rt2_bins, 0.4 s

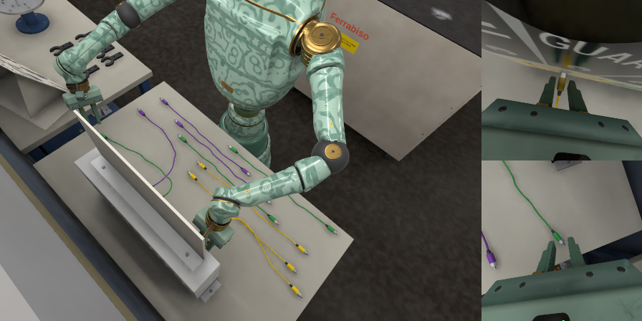R 566 -263 77, 20 39 -90, 98 -15 15, 25. L 589 342 83, 41 1 -91, 1 -100 -1, 24. Base. Camera 721 507 982, -41 -28 -87, -68 73 9

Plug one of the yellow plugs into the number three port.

0 128 128 128 128 128 128 198 114 127 146 128 128 127 198 128 128 128
